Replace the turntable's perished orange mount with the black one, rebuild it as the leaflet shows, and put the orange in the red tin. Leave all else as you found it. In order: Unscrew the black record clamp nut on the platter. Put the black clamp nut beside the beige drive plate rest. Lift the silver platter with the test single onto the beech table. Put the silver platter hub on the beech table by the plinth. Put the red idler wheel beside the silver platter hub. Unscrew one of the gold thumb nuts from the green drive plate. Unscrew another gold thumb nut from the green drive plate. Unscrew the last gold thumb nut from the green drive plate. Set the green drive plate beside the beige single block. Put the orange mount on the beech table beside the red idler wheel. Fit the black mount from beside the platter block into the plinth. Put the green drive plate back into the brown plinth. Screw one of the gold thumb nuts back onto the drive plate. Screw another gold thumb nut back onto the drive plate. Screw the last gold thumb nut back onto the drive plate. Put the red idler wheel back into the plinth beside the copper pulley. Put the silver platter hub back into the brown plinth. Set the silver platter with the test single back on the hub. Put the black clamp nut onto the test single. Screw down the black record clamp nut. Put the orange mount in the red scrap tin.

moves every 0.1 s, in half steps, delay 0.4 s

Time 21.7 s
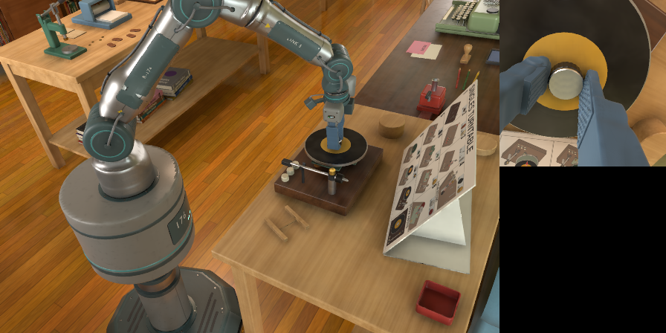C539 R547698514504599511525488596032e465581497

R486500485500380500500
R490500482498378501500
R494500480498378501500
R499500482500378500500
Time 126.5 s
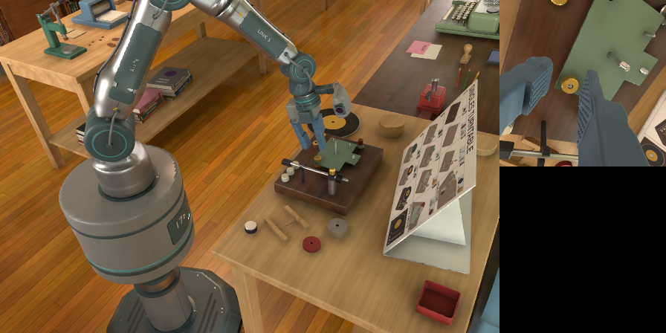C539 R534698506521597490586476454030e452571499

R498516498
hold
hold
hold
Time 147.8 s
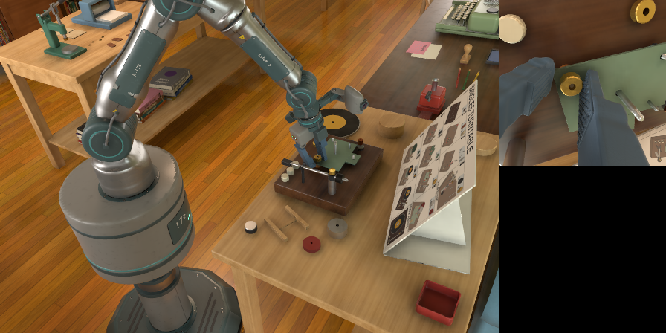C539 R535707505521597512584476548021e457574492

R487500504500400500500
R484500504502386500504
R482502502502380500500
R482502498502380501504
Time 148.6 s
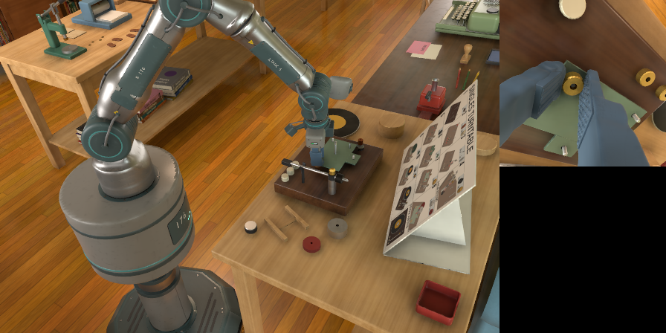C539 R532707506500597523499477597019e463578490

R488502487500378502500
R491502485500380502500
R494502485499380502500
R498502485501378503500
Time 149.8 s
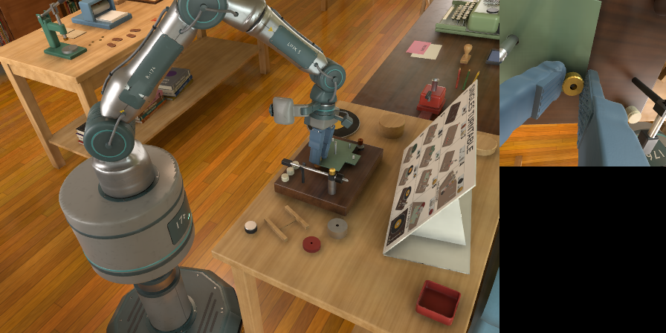C539 R530707501487597480447476418018e466582501

hold
hold
hold
hold
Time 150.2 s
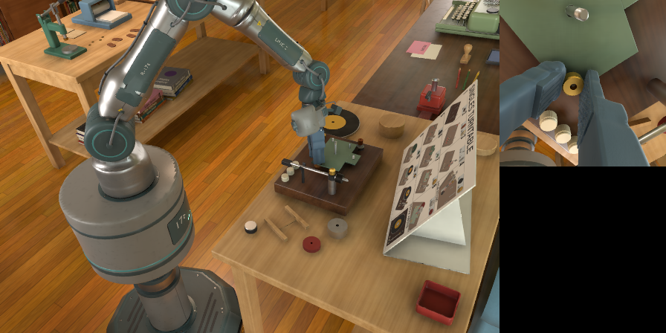C539 R532707500506597477521476405018e461578501

hold
hold
R497494500
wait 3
R496490498
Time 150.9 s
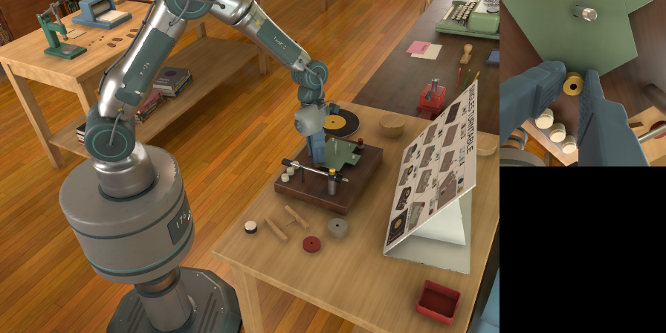C539 R532706500506597477525476406018e461577501

R497482500500502500500
R496470501500516500500
R495464504500538500500
R492478509500566500500
R490496513500588500500
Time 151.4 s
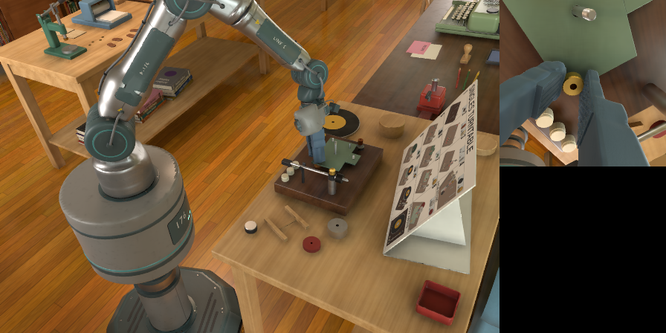C539 R532705501506597477525476406018e460577501

R489506514500602503500
R489504517502606501500
R489504518502608500500
R489504518502608500500
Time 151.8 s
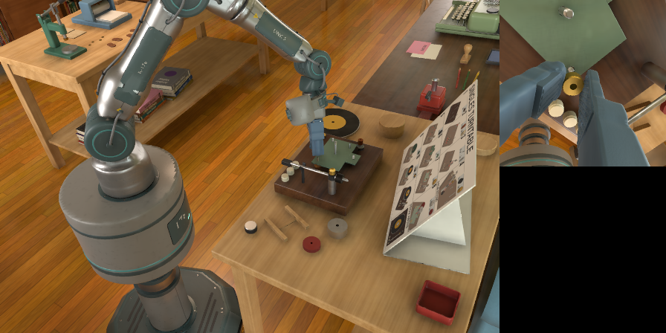C539 R531700502498597476489476404018e461578502

R491504520502608500500
R491506521502608499500
R494506520502608499500
R494504520503608500500
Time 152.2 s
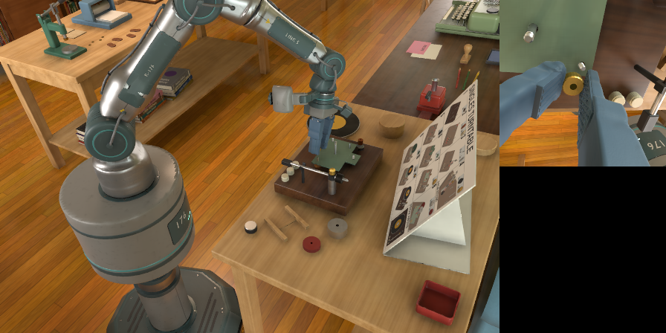C539 R529701506481597484424476440018e466583501

R496502519503608500500
R496502520501608498500
R496504520500608498500
R498504518502608498500
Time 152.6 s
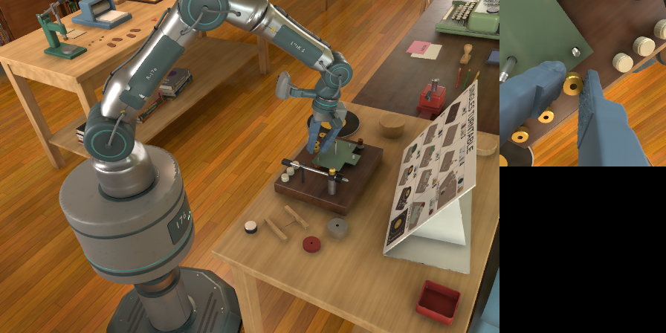C539 R528703510476597500403476504018e468584499

R499502516502608498500
R498502516501606497500
R499502516501600497500
R499504513499590499500
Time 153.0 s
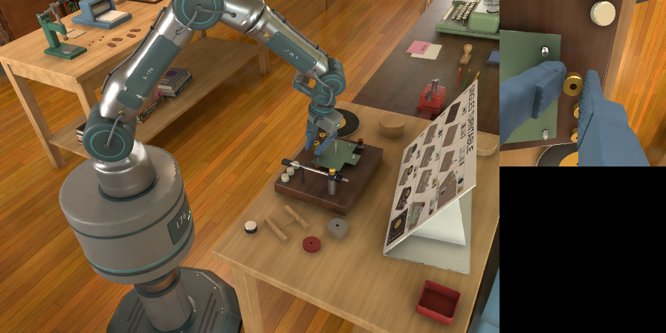C539 R528705515483597517436476573018e465581495

R499506509498572499500
R499508506501552498500
R498520501501528498500
R498530500500510500500
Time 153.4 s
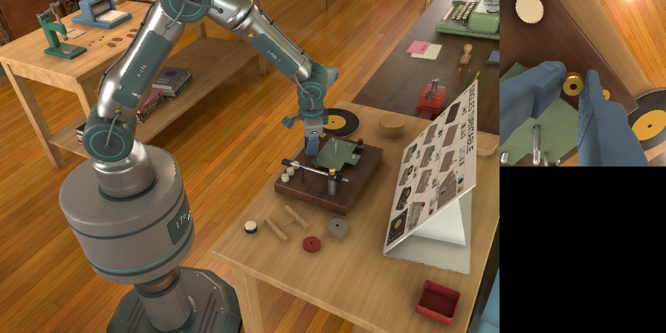C539 R528706519503597524515476596018e459575496

R498524500500502500500
R498508500500500500515
R496500499500500500505
R498498500
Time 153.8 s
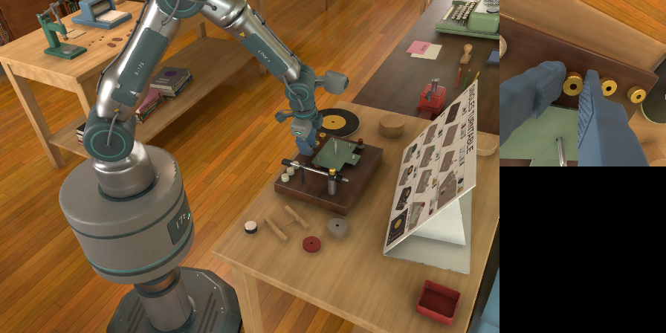C539 R528709520511597522544475586018e458575497

hold
hold
hold
R494508497
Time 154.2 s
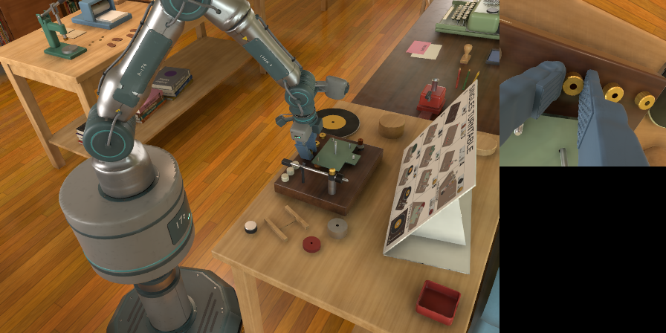C539 R529711521512597521545476586025e459576497

hold
hold
hold
R498498502500500498505
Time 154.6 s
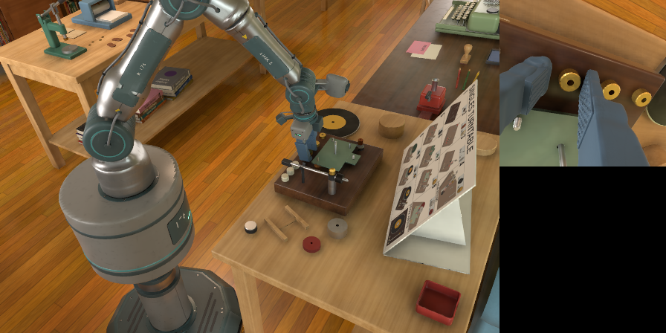C539 R528711520511597521546476586028e460576497

R498494502
R498486502
R496474499
R496452497
R496432497
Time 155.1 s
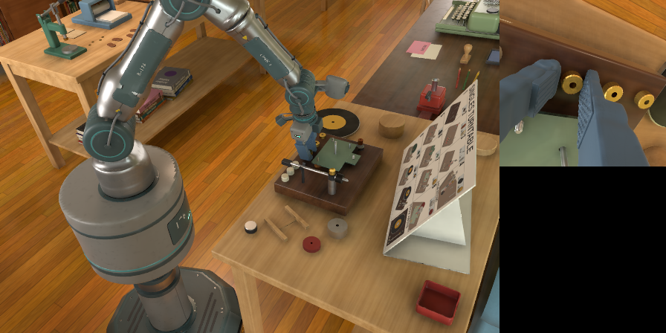C539 R528711520512597521545476586023e459576498

R498434500
R498450500
R498472500
hold
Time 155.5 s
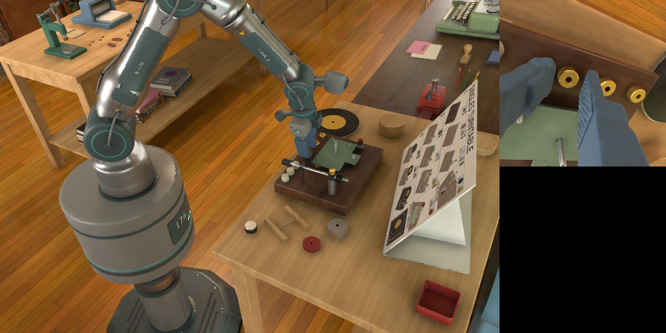C539 R528706521512597521545476586028e456573497

hold
hold
hold
hold
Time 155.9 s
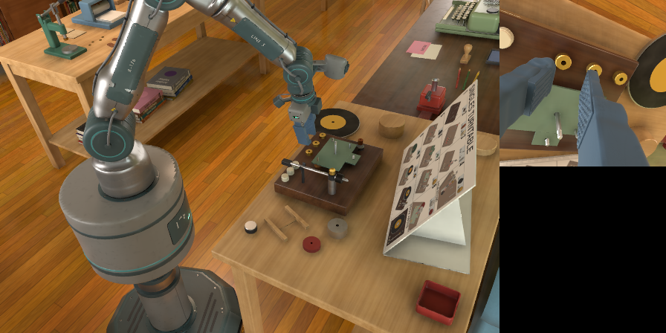C539 R528696521512597521545476586028e450569496

B501504500
B503511500
R500498500 B505519500
B506526500
B508534500
B510541500
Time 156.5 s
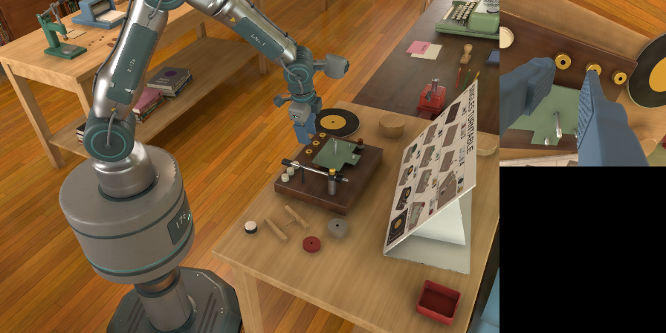C539 R528695521512597521545476586028e450569497

B511548499
B513553499
B514558500
B515562500
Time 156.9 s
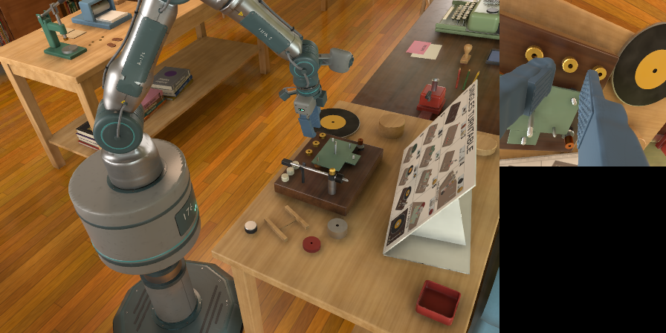C539 R534695532512597521545476586028e458569510

B516566500
B517569500
B517570499
B517570499
